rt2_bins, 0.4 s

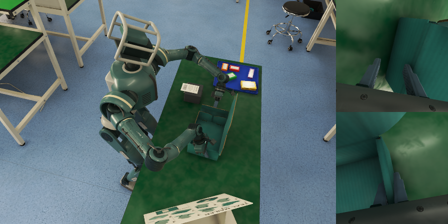R 510 -109 33, 45 1 -89, 2 -100 0, 9. L 471 204 60, 2 -68 -73, 2 -73 68, 45. Base. Camera 529 -867 1215, -21 62 -76, 93 35 3

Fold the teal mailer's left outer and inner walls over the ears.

0 128 128 128 128 128 128 244 127 166 128 107 127 128 130 128 128 128
